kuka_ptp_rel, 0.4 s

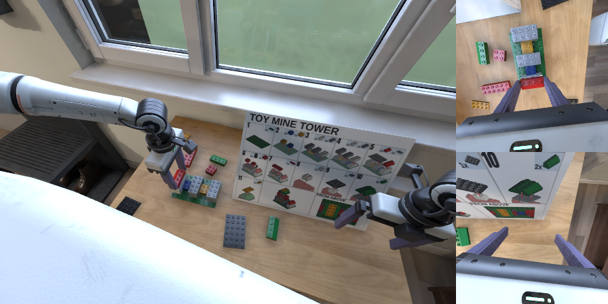R joints 66 60 -86 112 -107 80 -126, 398 -272 67, 0 0 -100, 0 -100 0, 128. L joints 91 66 -117 121 -104 68 -25, 358 296 70, 0 1 -100, -99 -12 0, 62. Torso joints 395. Base. Head 22 52. Camera 139 28 592, 57 23 -79, 38 -93 0

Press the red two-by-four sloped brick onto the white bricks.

R: PTP_REL {A1 0.10, A2 -0.27, A3 0.03, A4 -0.31, A5 0.14, A6 0.18, A7 -0.07}
L: PTP_REL {A1 -1.78, A2 -0.91, A3 -0.43, A4 -1.62, A5 -1.08, A6 -1.72, A7 -0.09}
L: GRIP(51.3)
